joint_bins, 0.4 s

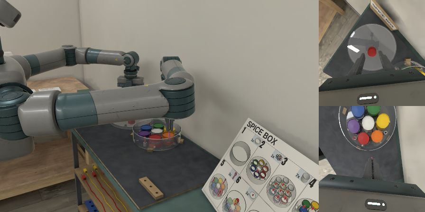R joints 97 31 -92 95 -85 91 -1, 638 -145 133, 2 0 -100, 90 -43 2, 4. L joints 91 40 -89 91 -90 91 -79, 662 250 82, 0 0 -100, 77 -64 0, 54. Torso joints 669. Base. Camera 5 -1057 646, 50 79 -35, 85 -53 2

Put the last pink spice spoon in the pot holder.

125 88 128 63 125 127 134 0 128 128 128 128 128 128 128 107 128 128 128 128
